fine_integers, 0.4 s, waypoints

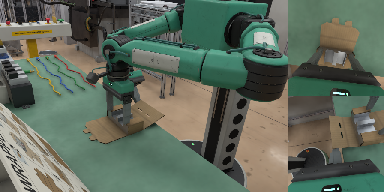R 489 163 16, -19 64 -74, 96 28 0, 0. L 598 276 48, 0 0 -100, 28 -96 0, 89. Camera 759 894 416, -34 -84 -43, -93 35 5
48884,16297,1578,-14960,-19935,-5768,0,59822,27603,4786,-31086,-4446,-44,8933

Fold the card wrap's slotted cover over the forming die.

51959,18079,5793,-14348,-19007,-6550,0,59830,27570,4357,-31142,-4481,-64,8901
